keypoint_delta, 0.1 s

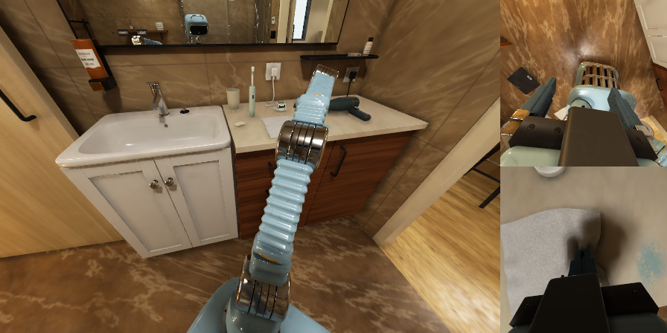R 222 310 711, -6 86 50, 99 0 13, 4. L -493 278 -21, 0 100 0, 52 0 85, 94. Camera 1170, 0 63 78, 100 0 0

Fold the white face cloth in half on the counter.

R501498501503500500495500499 L500500500
